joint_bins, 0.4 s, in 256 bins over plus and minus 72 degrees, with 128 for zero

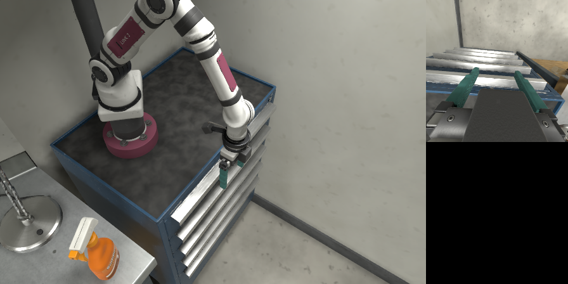R joints 37 36 115 -9 34 -1, 287 -219 183, 0 0 -100, -71 -71 0, 80. Camera 145 -693 920, 11 63 -77, 99 -17 1

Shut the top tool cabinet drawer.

done
